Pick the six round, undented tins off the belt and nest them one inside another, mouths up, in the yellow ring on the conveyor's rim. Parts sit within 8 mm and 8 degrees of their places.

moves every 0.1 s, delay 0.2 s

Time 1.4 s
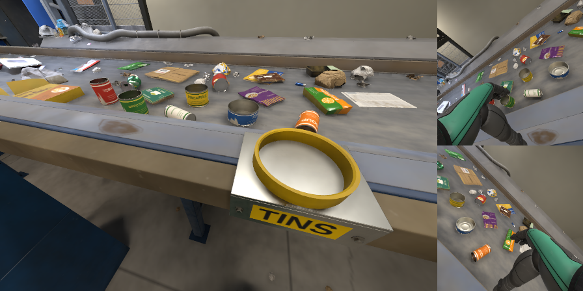C542 R571479322500600500506500600096t515488623i521606624m504606625r487607622l472604602e601499259 L451490324500600500494500400096t515512623i521394624m504394625r487393622l472396602e400505272

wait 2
R500501500 L500501500
Re504498497 Le497497497
Re506496495 Le495495495
R500499499e507493493 L500499499e493492493
Re508494493 L500502499e493493493
Re508492492 Le492491491
R500501501e508491490 Le491488491
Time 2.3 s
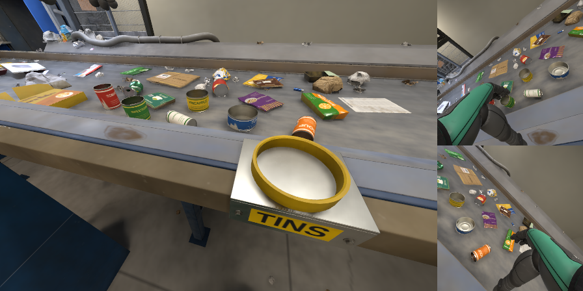C541 R571485325500600500506500600096t515488623i521606624m504606625r487607622l472604602e603502260 L451496326500600500494500400096t515512623i521394624m504394625r487393622l472396602e398508273

Re509490490 Le492488489
Re509488488 Le491487488
Re509487487 Le492486488
Re508487487 Le492486488
Re507488489 Le493487489
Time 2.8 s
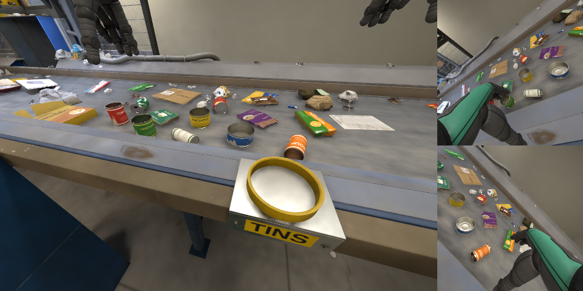C537 R571499331500600500506500600096t515488623i521606624m504606625r487607622l472604602e608510261 L452510333500600500494500400096t515512623i521394624m504394625r487393622l472396602e395516274

Re506488490 Le493486490
R500499500e506486489 Le493484489
Re506485488 L500500499e494484488
Re506485488 Le494484488
Re505485488 Le495484489
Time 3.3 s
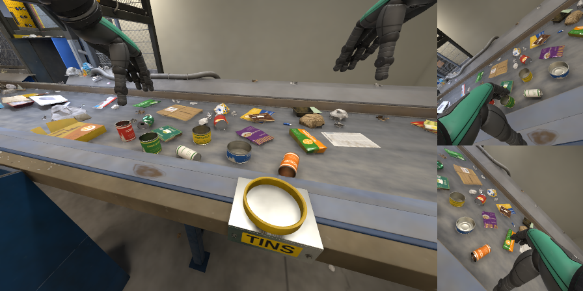C533 R572513338500600500506500600096t515488623i521606624m504606625r487607622l472604602e611518262 L452524340500600500494500400096t515512623i521394624m504394625r487393622l472396602e392523275

R500500500e504487490 L500500500e496486490
Re503489492 L500500500e497489493
R500498500e503490493 Le497489494
R500500499e502493495 Le499492496
Re501495497 L500498500
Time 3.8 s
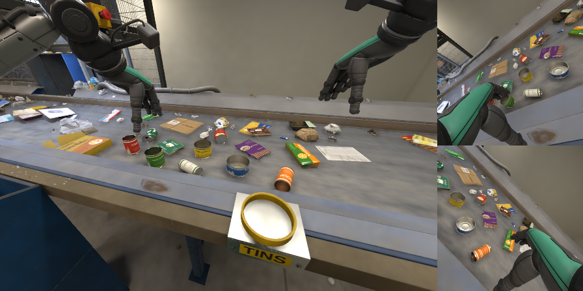C531 R572525343500600500506500600096t515488623i521606624m504606625r487607622l472604602e614524262 L452536345500600500494500400096t515512623i521394624m504394625r487393622l472396602e390528276

Re501496498 Le499496498
hold
hold
hold
R500498500
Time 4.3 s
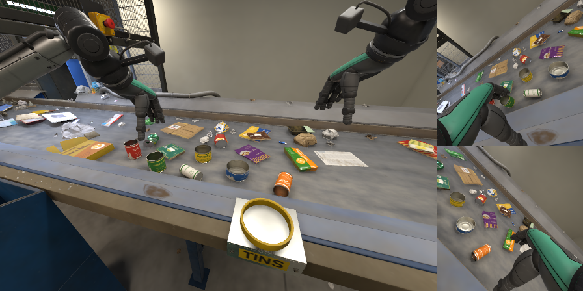C530 R572529345500600500506500600096t515488623i521606624m504606625r487607622l472604602e614526263 L453540347500600500494500400096t515512623i521394624m504394625r487393622l472396602e390530277

hold
hold
B500501496
B499503488
B498505477
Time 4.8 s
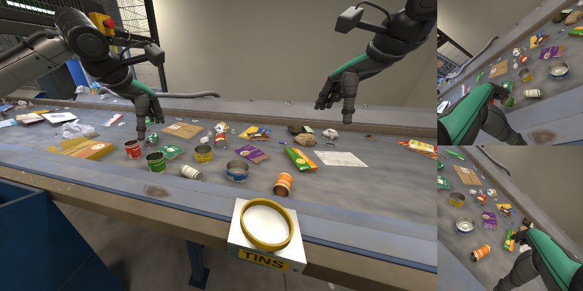C530 R572529345500600500506500600096t515488623i521606624m504606625r487607622l472604602e614526262 L452539347500600500494500400096t515512623i521394624m504394625r487393622l472396602e390530277

L499499499 B498508466
B498511455
B497514444
B496515435
B497517428
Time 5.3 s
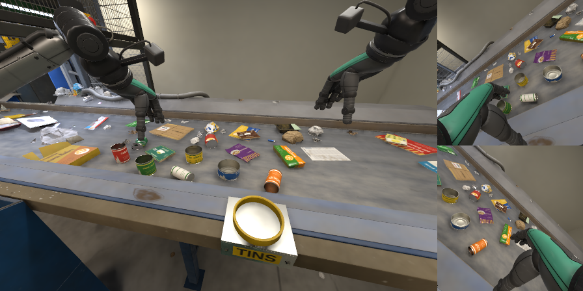C530 R572529345500600500506500600096t515488623i521606624m504606625r487607622l472604602e614525260 L452539347500600500494500400096t515512623i521394624m504394625r487393622l472396602e390530279

B497518422
B496520418
B495520415
B496521413
B496521413
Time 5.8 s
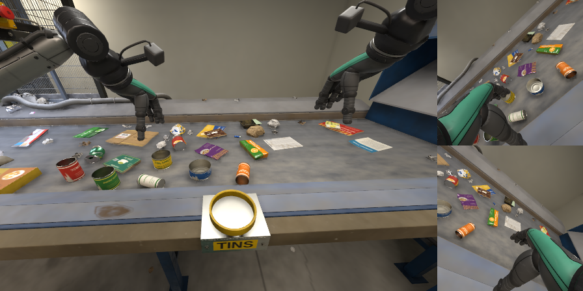C530 R572529345500600500506500600096t515488623i521606624m504606625r487607622l472604602e614525259 L452539347500600500494500400096t515512623i521394624m504394625r487393622l472396602e390530279

B496521416
B496519420
B497518425
B497516431
B497514440
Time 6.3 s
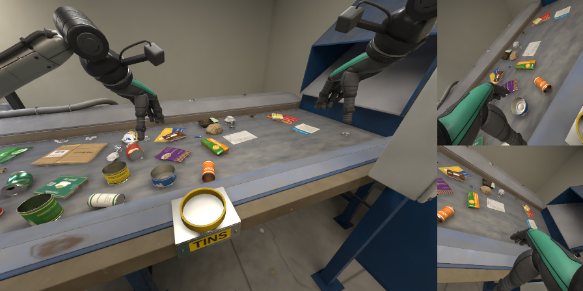C530 R572528345500600500506500600096t515488623i521606624m504606625r487607622l472604602e615526260 L452539347500600500494500400096t515512623i521394624m504394625r487393622l472396602e391530279

B497512449
B498510460
B498507471
B499504483
hold
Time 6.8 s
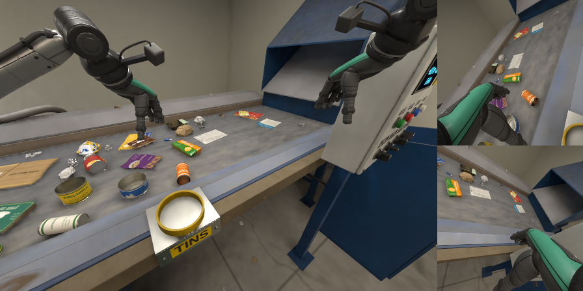C530 R572528345500600500506500600096t515488623i521606624m504606625r487607622l472604602e614526262 L452539347500600500494500400096t515512623i521394624m504394625r487393622l472396602e390530278

hold
hold
hold
hold
L492504502500504500500
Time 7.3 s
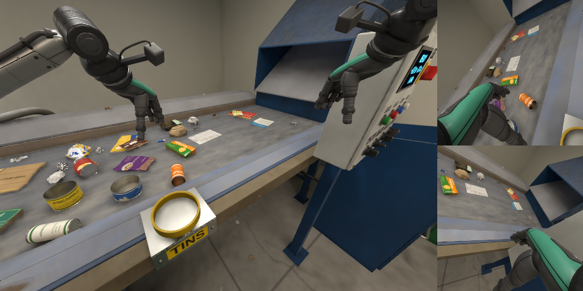C530 R572528345500600500506500600096t515488623i521606624m504606625r487607622l472604602e614525263 L452539347500600500494500400096t515512623i521394624m504394625r487393622l472396602e390530277

L484510506500509500500
L471518511500511500500
L460525514500510500500
L450532518500510500500
L446537520500510500500
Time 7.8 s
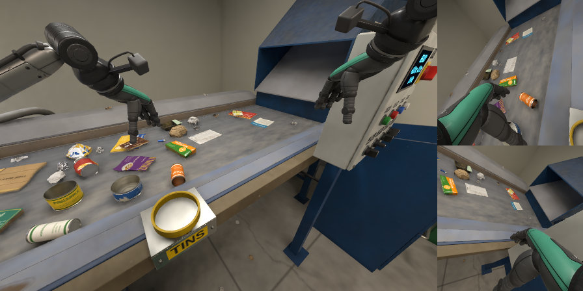C530 R572528345500600500506500600096t515488623i521606624m504606625r487607622l472604602e614525263 L442546351500600500481500402096t515512623i521394624m504394625r487393622l472396602e385534271

L445541520500509500500
L447543520501508500500
L450545519501508500500
L453548518501508500500
L458553516500508500500e499508497
